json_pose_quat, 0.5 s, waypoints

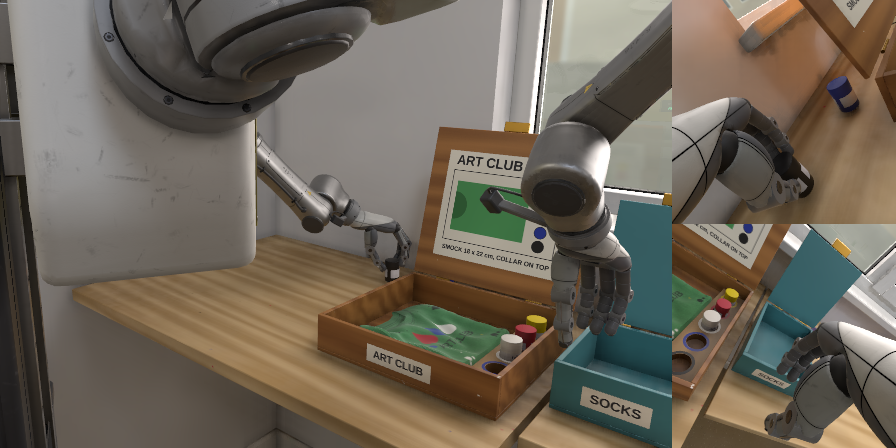R 542 -70 177, 0 0 -100, 95 30 0, 49, tips 13 18 134, 25 84 135, 7 83 135, -11 84 131. L 649 589 45, 28 -7 -96, -93 23 -29, 29, tips 15 -29 134, 25 -73 135, 6 -76 135, -11 -70 132. Base. Camera -4 -558 471, 39 89 -25, 92 -40 2
{"right": {"position": [0.542, -0.070, 0.177], "rotation": [0.001, 0.591, 0.807, -0.001], "gripper": 0.049, "thumb": [0.013, 0.018, 0.134], "index": [0.025, 0.084, 0.135], "middle": [0.007, 0.083, 0.135], "ring": [-0.011, 0.084, 0.131]}, "left": {"position": [0.649, 0.589, 0.045], "rotation": [0.089, -0.609, 0.779, -0.115], "gripper": 0.029, "thumb": [0.015, -0.029, 0.134], "index": [0.025, -0.073, 0.135], "middle": [0.006, -0.076, 0.135], "ring": [-0.011, -0.070, 0.132]}, "base": [0.000, 0.000, 0.000]}

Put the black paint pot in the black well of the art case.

{"right": {"position": [0.542, -0.071, 0.176], "gripper": 0.048}, "left": {"position": [0.646, 0.588, 0.061], "gripper": 0.014, "thumb": [0.016, -0.042, 0.131], "index": [0.024, -0.066, 0.134], "middle": [0.006, -0.070, 0.134], "ring": [-0.011, -0.069, 0.132]}}
